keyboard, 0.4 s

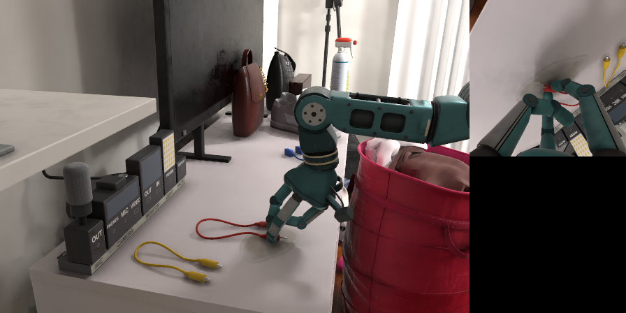R 77 394 694, -51 86 1, -86 -51 2, 20, tips 0 29 106, 14 8 151, -9 5 149. Base. Camera 405, 0 33 94, 100 0 0

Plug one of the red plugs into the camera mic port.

> x16 thumb 0 -1 0 index 1 -1 1 middle 0 -1 0
